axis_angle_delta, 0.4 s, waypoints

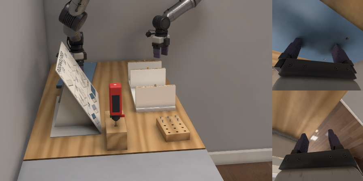R 141 -252 879, 1 0 -100, 3 -100 0, 60. L 450 76 810, 0 0 -100, 84 -55 0, 94. Base. Camera -1131 1452 1477, 61 -71 -36, -76 -65 -1

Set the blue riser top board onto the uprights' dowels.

right position: 0.0 0.0 0.0
left position: -1.8 -1.6 -1.0; rotation: 0.19 -0.93 -0.31 0.1
base: 0.0 0.0 0.0
